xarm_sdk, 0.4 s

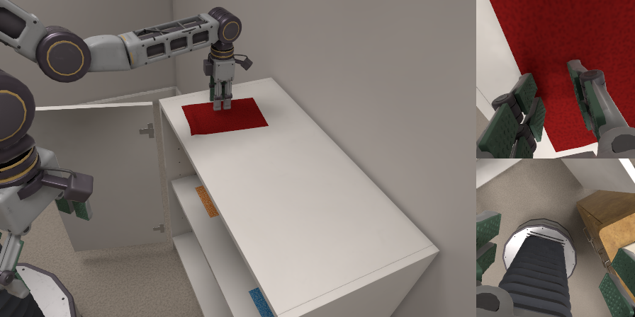R 507 23 1040, 0 0 -100, 0 -100 0, 112. L 482 725 832, 0 0 -100, 59 -81 0, 38. Camera 813 -171 1480, -20 71 -68, 94 34 7
right.set_servo_cartesian([506.8, 23.4, 1039.8, 179.9, 0.1, 0.0])
right.set_gripper_position(849)
left.set_servo_cartesian([481.9, 724.8, 832.4, -179.8, 0.1, 36.0])
left.set_gripper_position(287)

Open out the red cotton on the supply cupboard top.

right.set_servo_cartesian([506.6, 23.3, 1039.9, 180.0, 0.0, 0.0])
right.set_gripper_position(850)
left.set_servo_cartesian([482.3, 724.8, 821.9, -179.8, 0.1, 36.0])
